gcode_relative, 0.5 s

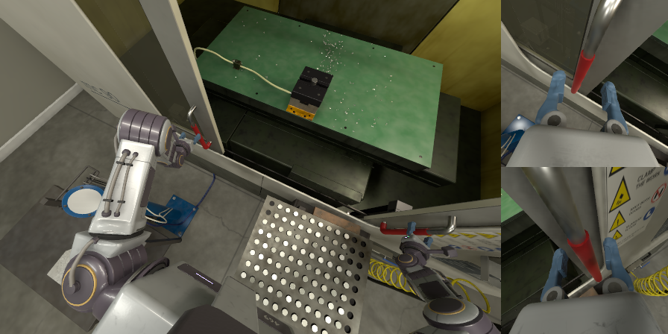R 498 -552 34, 84 -39 -37, -42 -91 0, 54. L 447 446 67, 81 31 -50, 36 -93 0, 54. Base. Camera 210 25 718, 32 16 -93, 45 -89 0

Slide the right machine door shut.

T1 G91 G1 X0.6 Y-0.8 Z-0.7 A0.0 B0.0 C0.0 S14.3
